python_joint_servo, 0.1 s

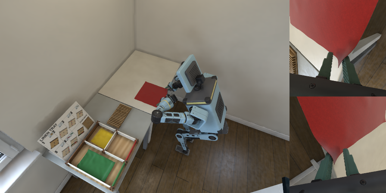R joints 121 36 -93 138 48 -103 9, 463 -141 825, 62 -12 -78, 78 3 62, 25. L joints 129 33 -100 139 -128 102 19, 454 140 825, 61 16 -78, -78 -3 -62, 22. Torso joints 281. Base. Camera 183 1139 2191, 26 -59 -77, -89 -45 4
right.servo_j([2.119, 0.629, -1.627, 2.411, 0.834, -1.797, 0.159])
right.gripper.move(0.025)
left.servo_j([2.247, 0.577, -1.751, 2.418, -2.231, 1.776, 0.330])
left.gripper.move(0.022)
torso.move(0.281)
base.move(0.000, 0.000, 0.000)

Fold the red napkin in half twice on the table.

right.servo_j([2.115, 0.629, -1.631, 2.411, 0.828, -1.796, 0.160])
right.gripper.move(0.013)
left.servo_j([2.242, 0.572, -1.754, 2.418, -2.235, 1.778, 0.335])
left.gripper.move(0.013)
